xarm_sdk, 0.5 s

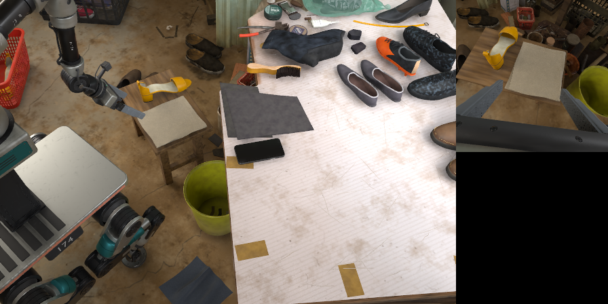R 494 63 463, 56 -15 -82, -20 -98 4, 124. Camera -86 -900 1652, 44 38 -81, 65 -76 1
arm.set_servo_cartesian([494.1, 62.8, 462.9, 177.3, -35.1, -10.2])
arm.set_gripper_position(823)

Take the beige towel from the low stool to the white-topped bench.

arm.set_servo_cartesian([585.2, 5.4, 425.1, 179.2, -52.6, -16.9])
